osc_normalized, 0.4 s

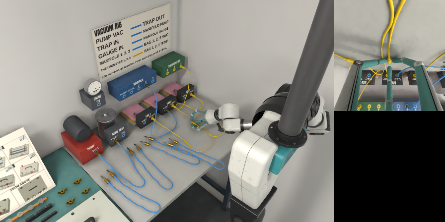R 544 -432 18, 73 -3 -68, 37 85 36, 20, tips 0 -16 199, 14 8 200, -14 8 200. Base. Camera -149 555 1101, 51 -57 -64, -74 -67 0

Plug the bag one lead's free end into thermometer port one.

[-0.002, 0.002, -0.018, 0.000, 0.000, 0.000, 0.78, 0.000, -0.006, 0.003, 0.015, 0.004, 0.005, -0.017, 0.004, 0.005, 0.000, 0.000, 0.000]
